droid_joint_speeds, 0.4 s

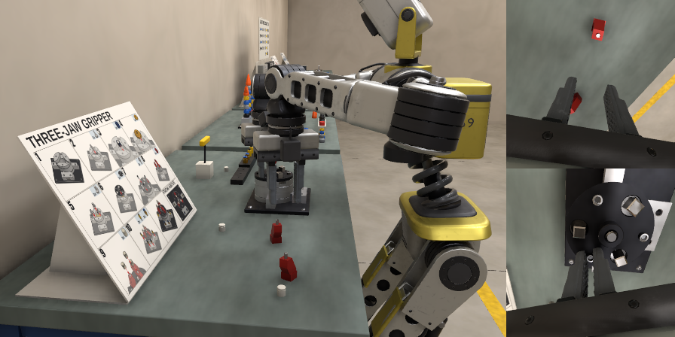R joints 83 12 -80 103 -95 100 161, 363 19 946, 0 0 -100, -95 -32 0, 9. L joints 118 83 -108 135 -80 94 -20, 296 300 980, 0 0 -100, -95 -30 0, 36. Torso joints 387. Base. Camera 242 1135 1257, 13 -96 -26, -99 -13 0

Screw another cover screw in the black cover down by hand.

[0.00, 0.00, 0.00, 0.00, 0.00, 0.00, 0.01, 0.79, 0.00, 0.00, 0.00, 0.00, 0.00, 0.00, 0.00, 0.67, 0.000, 0.000, 0.000, 0.000]
